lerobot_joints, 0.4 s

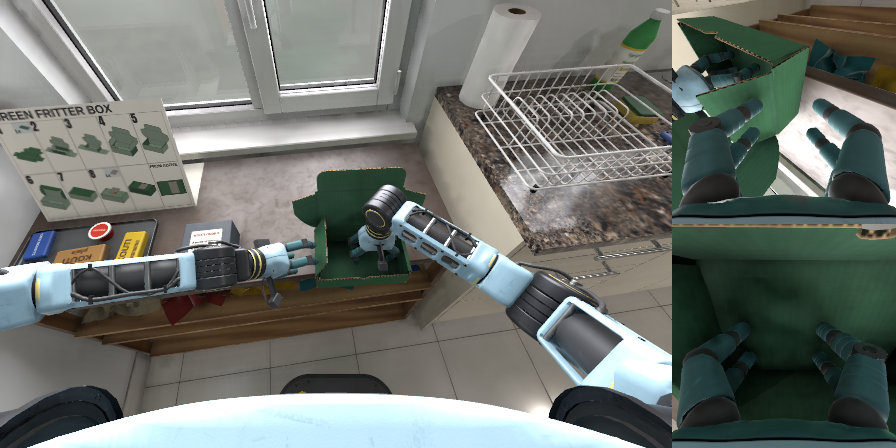R joints 36 23 -59 88 39 -88 -44, 456 -93 758, 7 1 -100, -8 100 0, 67, tips 19 -43 131, 19 41 131, -19 42 131, -19 -42 131. L joints 54 60 -97 123 25 -30 12, 407 82 826, 44 -56 -71, -5 77 -63, 51, tips 19 37 131, 19 -30 130, -19 -37 131, -19 35 131. Torso joints 709. Base. Head 0 56. Camera 121 2 1398, 56 0 -83, 0 -100 0
{"right_j1.pos": 36.1, "right_j2.pos": 23.0, "right_j3.pos": -58.9, "right_j4.pos": 88.4, "right_j5.pos": 39.3, "right_j6.pos": -88.1, "right_j7.pos": -43.8, "right_grip.pos": 60, "right_thumb_x.pos": 18.8, "right_thumb_y.pos": -42.5, "right_thumb_z.pos": 131.1, "right_index_x.pos": 18.6, "right_index_y.pos": 41.1, "right_index_z.pos": 131.1, "right_middle_x.pos": -18.6, "right_middle_y.pos": 41.9, "right_middle_z.pos": 130.8, "right_ring_x.pos": -18.6, "right_ring_y.pos": -41.7, "right_ring_z.pos": 130.8, "left_j1.pos": 54.3, "left_j2.pos": 60.3, "left_j3.pos": -96.7, "left_j4.pos": 123.5, "left_j5.pos": 25.0, "left_j6.pos": -29.9, "left_j7.pos": 12.3, "left_grip.pos": 46, "left_thumb_x.pos": 18.9, "left_thumb_y.pos": 37.5, "left_thumb_z.pos": 131.1, "left_index_x.pos": 18.6, "left_index_y.pos": -29.7, "left_index_z.pos": 130.2, "left_middle_x.pos": -18.6, "left_middle_y.pos": -36.5, "left_middle_z.pos": 131.2, "left_ring_x.pos": -18.6, "left_ring_y.pos": 34.9, "left_ring_z.pos": 131.1, "t1.pos": 709.4, "forward.pos": 0.0, "left.pos": 0.0, "turn_left.pos": 0.0, "pan.pos": 0.0, "tilt.pos": 56.1}

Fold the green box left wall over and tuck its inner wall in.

{"right_j1.pos": 35.5, "right_j2.pos": 22.9, "right_j3.pos": -59.3, "right_j4.pos": 87.5, "right_j5.pos": 38.3, "right_j6.pos": -86.6, "right_j7.pos": -43.4, "right_grip.pos": 62, "right_thumb_x.pos": 19.3, "right_thumb_y.pos": -41.4, "right_thumb_z.pos": 131.6, "right_index_x.pos": 18.6, "right_index_y.pos": 43.9, "right_index_z.pos": 132.3, "right_middle_x.pos": -18.6, "right_middle_y.pos": 41.5, "right_middle_z.pos": 130.8, "right_ring_x.pos": -18.6, "right_ring_y.pos": -41.6, "right_ring_z.pos": 130.8, "left_j1.pos": 72.0, "left_j2.pos": 43.9, "left_j3.pos": -108.1, "left_j4.pos": 110.4, "left_j5.pos": 55.9, "left_j6.pos": -33.6, "left_j7.pos": -2.4, "left_grip.pos": 50, "left_thumb_x.pos": 18.9, "left_thumb_y.pos": 35.1, "left_thumb_z.pos": 131.1, "left_index_x.pos": 18.6, "left_index_y.pos": -38.6, "left_index_z.pos": 131.4, "left_middle_x.pos": -18.6, "left_middle_y.pos": -34.8, "left_middle_z.pos": 130.9, "left_ring_x.pos": -18.6, "left_ring_y.pos": 34.9, "left_ring_z.pos": 130.9, "t1.pos": 709.8, "forward.pos": 0.0, "left.pos": 0.0, "turn_left.pos": 0.0, "pan.pos": 0.0, "tilt.pos": 56.1}
